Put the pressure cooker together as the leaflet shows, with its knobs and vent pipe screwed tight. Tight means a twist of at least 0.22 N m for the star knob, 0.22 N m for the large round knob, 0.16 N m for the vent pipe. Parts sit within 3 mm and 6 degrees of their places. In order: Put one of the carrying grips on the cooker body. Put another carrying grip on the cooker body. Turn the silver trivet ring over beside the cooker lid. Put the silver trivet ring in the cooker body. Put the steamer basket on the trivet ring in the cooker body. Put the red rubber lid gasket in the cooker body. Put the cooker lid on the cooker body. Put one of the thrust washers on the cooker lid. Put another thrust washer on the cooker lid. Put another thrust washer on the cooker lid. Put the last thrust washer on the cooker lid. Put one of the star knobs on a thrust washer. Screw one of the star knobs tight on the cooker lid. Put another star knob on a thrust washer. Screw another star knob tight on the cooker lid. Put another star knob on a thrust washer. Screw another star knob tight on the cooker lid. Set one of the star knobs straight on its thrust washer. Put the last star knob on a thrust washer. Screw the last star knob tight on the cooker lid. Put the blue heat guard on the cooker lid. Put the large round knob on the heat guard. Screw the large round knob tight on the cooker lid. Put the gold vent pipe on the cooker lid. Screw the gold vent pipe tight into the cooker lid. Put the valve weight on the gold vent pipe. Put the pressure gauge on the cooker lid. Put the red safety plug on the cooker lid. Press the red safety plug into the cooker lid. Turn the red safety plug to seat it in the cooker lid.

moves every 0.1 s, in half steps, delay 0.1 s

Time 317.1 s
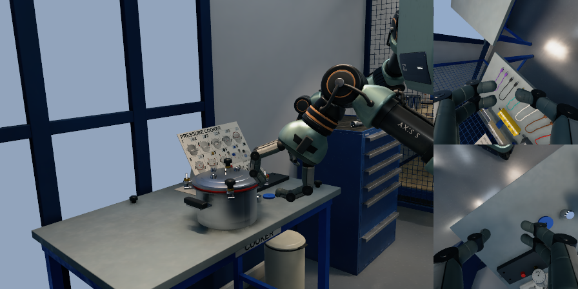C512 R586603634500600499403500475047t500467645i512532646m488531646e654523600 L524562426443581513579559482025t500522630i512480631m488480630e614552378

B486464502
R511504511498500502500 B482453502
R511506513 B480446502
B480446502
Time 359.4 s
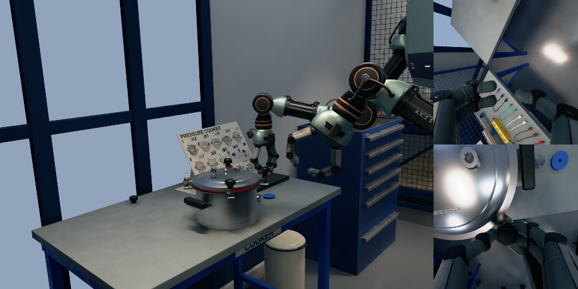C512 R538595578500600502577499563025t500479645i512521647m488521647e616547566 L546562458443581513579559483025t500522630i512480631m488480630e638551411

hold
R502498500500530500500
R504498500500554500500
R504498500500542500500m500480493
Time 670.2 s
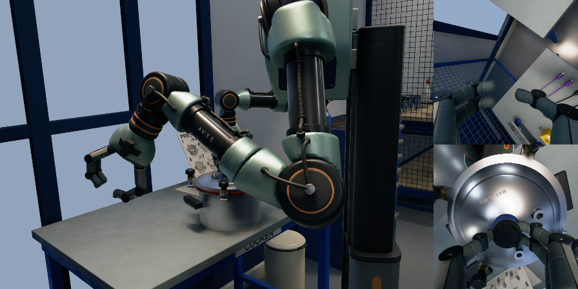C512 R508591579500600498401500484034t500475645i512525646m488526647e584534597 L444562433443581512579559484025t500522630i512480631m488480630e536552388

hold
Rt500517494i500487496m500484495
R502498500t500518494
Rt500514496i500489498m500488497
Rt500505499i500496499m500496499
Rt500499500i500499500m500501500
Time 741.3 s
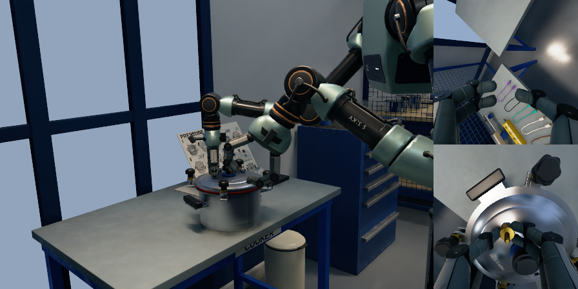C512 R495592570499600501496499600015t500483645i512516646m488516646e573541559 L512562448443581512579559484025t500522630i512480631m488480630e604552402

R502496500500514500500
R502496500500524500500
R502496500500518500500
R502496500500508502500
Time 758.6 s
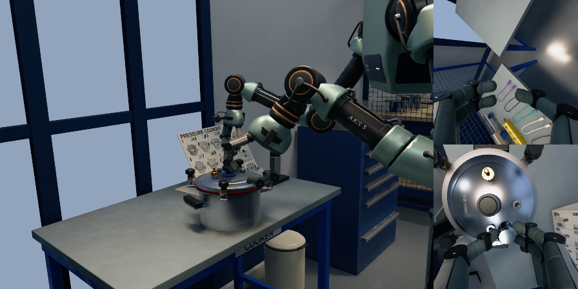C512 R510578588492600501440494580020t500481645i512518646m488519646e586549573 L512562448443581512579559484025t500522630i512480631m488480630e604552403

R454492428497480490500
R466496449491488493500
R480506472492494497500
R493508489
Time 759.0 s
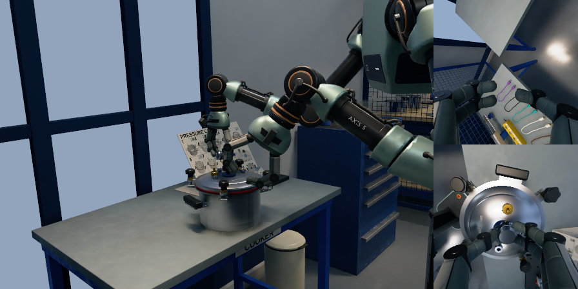C512 R500577573499600501428499570020t500481645i512518646m488519646e574542561 L511562448443581512580559484025t500522630i512480631m488480630e604552403

R500504498
R502498500500500502500
hold
hold
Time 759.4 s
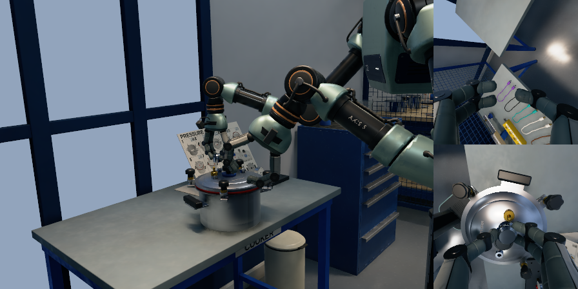C512 R499579572499600499428500569020t500481645i512518646m488519646e573542560 L512562448443581512579559484025t500522630i512480631m488480630e604552402

R494502497502500502500
R487508493504500504500
R489510493504500504500
R494512495504500502500
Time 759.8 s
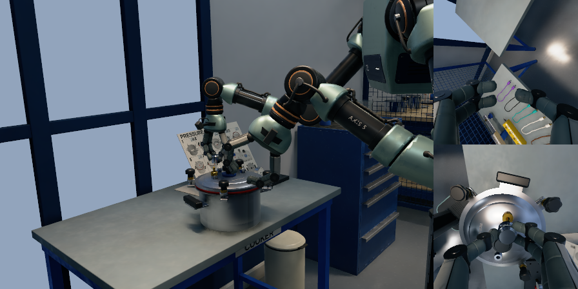C512 R497580571497600501428498569020t500481645i512518646m488519646e573541559 L512562448443581512579559484025t500522630i512480631m488480630e604552402

R500510500
R502506500
R504506502
R502508500
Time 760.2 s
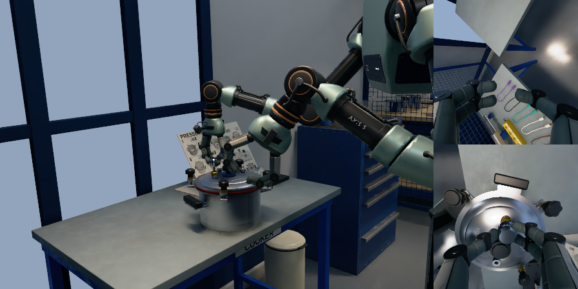C512 R496582570497600502428496569020t500481645i512518646m488519646e573541558 L512562448443581512579559484025t500522630i512480631m488480630e604552402

R502510502
R502514502
R502516502
R504514502
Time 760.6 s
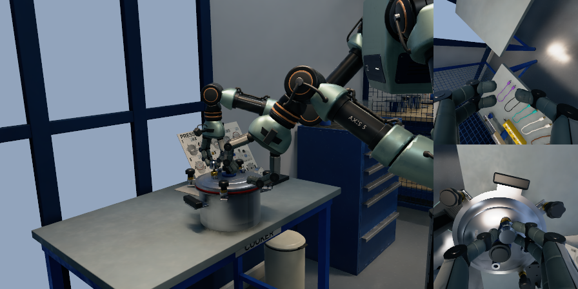C512 R496585570496600502428496569020t500481645i512518646m488519646e574542558 L512562448443581512579559484025t500522630i512480631m488480630e604552402

R504508502
hold
hold
hold
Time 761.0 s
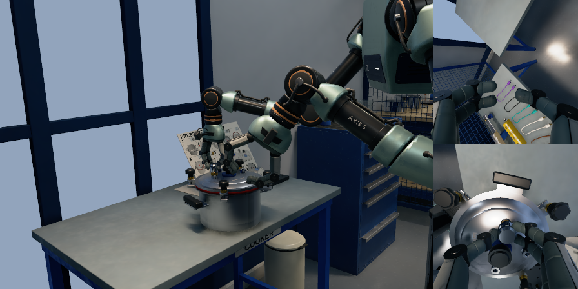C512 R496587570496600502428496569020t500481645i512518646m488518646e574542558 L512562448443581512579559484025t500522630i512480631m488480630e604552402

Rt500507498i500493498m500494498
Rt500501500i500499500m500499500
Rt500499500i500502500m500502500
Rt500498500i500503500m500503500
Rt500497500i500504500m500504500
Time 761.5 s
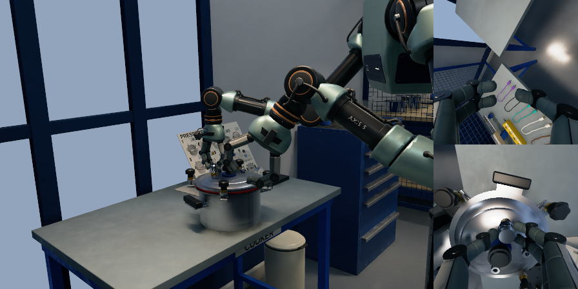C512 R496587571496600502428496569024t500479645i512520646m488520647e574542558 L512562448443581512579559484025t500522630i512480631m488480630e604552402

Rt500495500i500505500m500505500
hold
hold
hold
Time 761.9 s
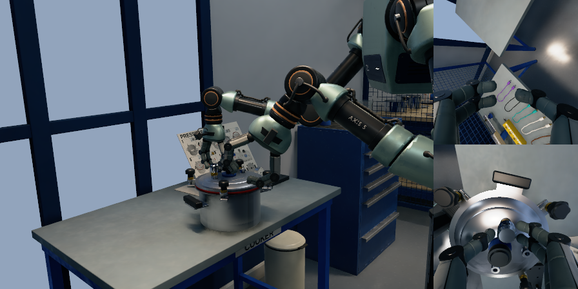C512 R496587571497600502428496569034t500474645i512525646m488525647e574542558 L512562448443581512579559484025t500522630i512480631m488480630e604552402

hold
R502492500
R502480500
R507466509
R516456522
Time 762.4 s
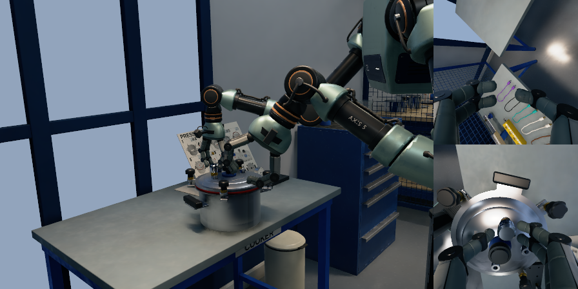C512 R496585571496600502428496569034t500474645i512525646m488525647e574542558 L512562448443581512579559484025t500522630i512480631m488480630e604552402

R532462547
R552480575
R562498592498502498500
R566506596
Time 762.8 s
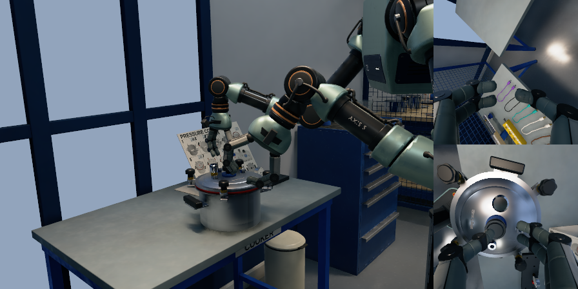C512 R503579582496600502428496569034t500474645i512525646m488525647e577544565 L512562448443581512579559484025t500522630i512480631m488480630e604552402

R565510600498504500500
R566512596498504500500
R568512596500504498500
R566512590500504498500
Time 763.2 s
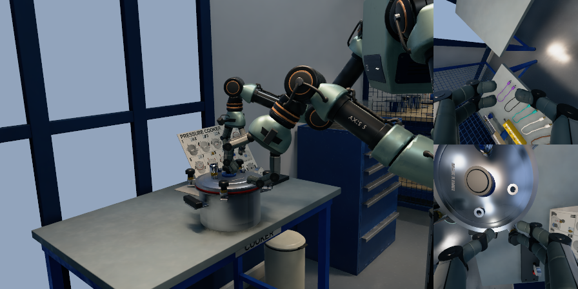C512 R517581603497600501430497571034t500474645i512525646m488525647e589548583 L512562448443581512579559484025t500522630i512480631m488480630e604552402

R566512590498504500500
R568510592498504500500
R568510592498504500500
R566512592498504500500
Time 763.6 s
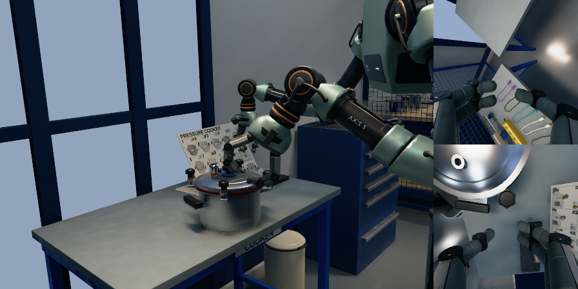C512 R530584622498600501432498573034t500474645i512525646m488525647e603545601 L512562448443581512579559484025t500522630i512480631m488480630e604552402

R566514592498504498500
R564514590
R557520579500502500500
R547530562
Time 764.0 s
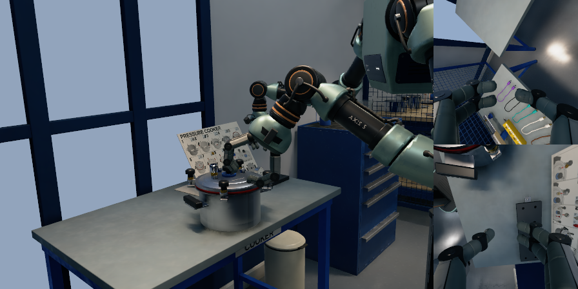C512 R544587642499600499433499574034t500474645i512525646m488525647e617536615 L512562448443581512579559484025t500522630i512480631m488480630e604552402

R529536539500502500500
R515534517
R504524504
R500510498
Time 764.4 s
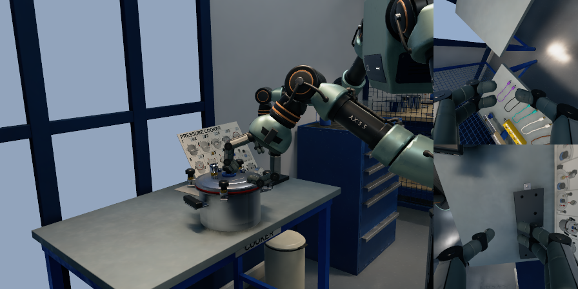C512 R549595649499600499434500575034t500474645i512525646m488525647e621533618 L512562448443581512579559484025t500522630i512480631m488480630e604552403

hold
hold
R504498498
B499497501
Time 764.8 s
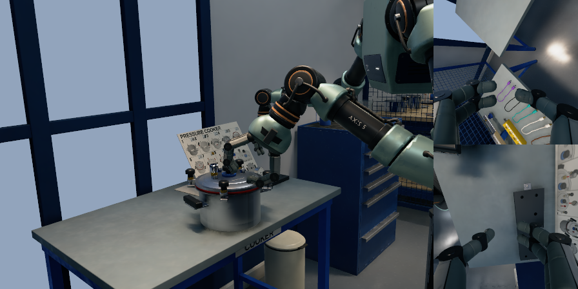C512 R549596649499600499434500575034t500474645i512525646m488525647e621534618 L512562448443581512579559484025t500522630i512480631m488480630e604552403

B497487505
B495472511
B493458517
B491447521
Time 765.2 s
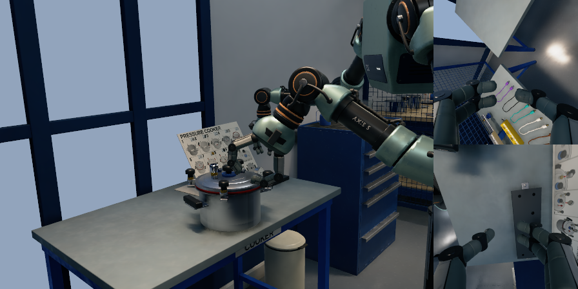C512 R548595652499600500433499574034t500474645i512525646m488525647e621534623 L515563451443581511580558486025t500522630i512480631m488480630e607552407

B490441523
B490439524
B490441523
B491448521
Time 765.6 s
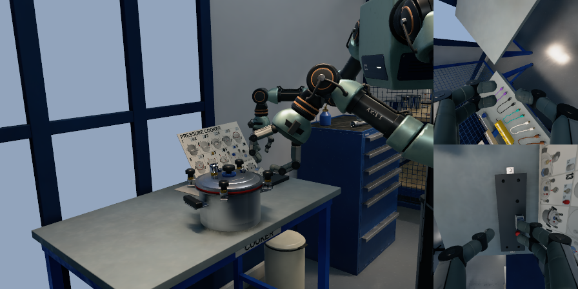C512 R547596673498600499428500569034t500474645i512525646m488525647e621534644 L528562469442581507580559491025t500522630i512480631m488480630e621552428

B492458517
B495472511
B498487505
hold
